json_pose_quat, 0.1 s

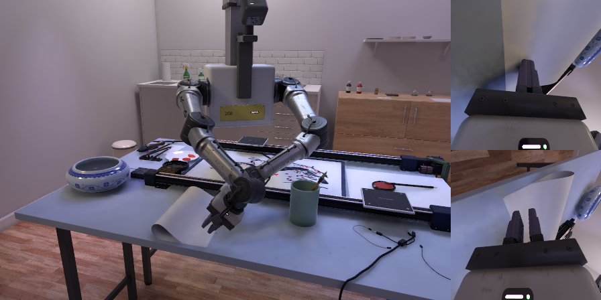R 646 -238 824, -30 -60 -74, -30 -68 67, 14. L 458 -180 776, -32 -61 -73, -35 -64 69, 0. Base. Camera 1481 -357 1333, -93 19 -31, 20 98 0
{"right": {"position": [0.646, -0.238, 0.824], "rotation": [0.348, 0.912, -0.199, -0.089], "gripper": 0.014}, "left": {"position": [0.458, -0.180, 0.776], "rotation": [0.358, 0.901, -0.228, -0.088], "gripper": 0.000}, "base": [0.000, 0.000, 0.000]}

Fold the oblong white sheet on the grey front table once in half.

{"right": {"position": [0.645, -0.240, 0.852], "rotation": [0.321, 0.934, -0.132, -0.084]}, "left": {"position": [0.457, -0.180, 0.773], "rotation": [0.356, 0.902, -0.229, -0.088]}}
